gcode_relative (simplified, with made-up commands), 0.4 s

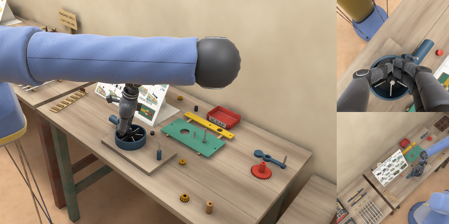R 515 -173 74, -7 22 -97, 73 68 9, 0, tips 0 -11 176, 15 10 178, -15 10 177. Base. Camera -59 -1086 889, 55 62 -56, 76 -65 4

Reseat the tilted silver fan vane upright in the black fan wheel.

G91 G1 X0.2 Y0.0 Z-2.6
